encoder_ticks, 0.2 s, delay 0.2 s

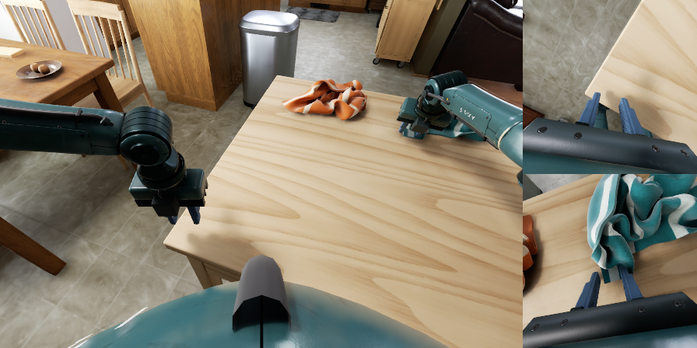R joints 73 33 -76 36 -117 56 33, 696 -438 822, 43 -21 -88, -43 -90 0, 36. L joints 98 43 -111 122 84 -73 79, 374 150 861, 4 0 -100, 0 -100 0, 34. Torso joints 355. Base. Head 0 48. Camera 108 0 1281, 67 0 -74, 0 -100 0
2879,2427,1179,2454,717,2683,2421,36,3158,2540,784,3436,3004,1215,2948,34,355,0,0,2048,2048,2594

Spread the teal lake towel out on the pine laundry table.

2877,2410,1183,2417,723,2672,2400,36,3158,2539,784,3435,3004,1215,2948,34,355,0,0,2048,2049,2593
